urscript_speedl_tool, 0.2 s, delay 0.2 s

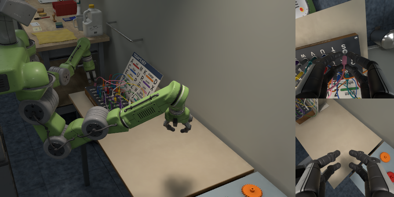R 132 748 1108, 13 85 51, 97 0 -24, 21, tips 19 -18 147, 18 19 147, -18 18 147, -18 -19 147. L -344 941 1901, 15 99 3, -20 0 98, 12, tips 18 14 147, 18 -13 147, -18 -10 146, -18 8 146. Base. Camera 1051, 0 49 87, 100 -1 0

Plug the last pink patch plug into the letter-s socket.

speedl(in_tool([0.000, 0.000, 0.000, 0.00, 0.00, 0.00]), a=5) # right
rq_move(213) # right
set_thumb([0.000, 0.000, 0.000]) # right
set_index([0.000, 0.000, 0.000]) # right
set_middle([0.000, 0.000, 0.000]) # right
set_ring([0.000, 0.000, 0.000]) # right
speedl(in_tool([0.022, 0.000, -0.002, 0.02, -0.31, 0.00]), a=5) # left
rq_move(231) # left
set_thumb([0.000, 0.000, 0.000]) # left
set_index([0.000, 0.000, 0.000]) # left
set_middle([0.000, 0.000, 0.000]) # left
set_ring([0.000, 0.000, 0.000]) # left
set_base([0.000, 0.000, 0.00])
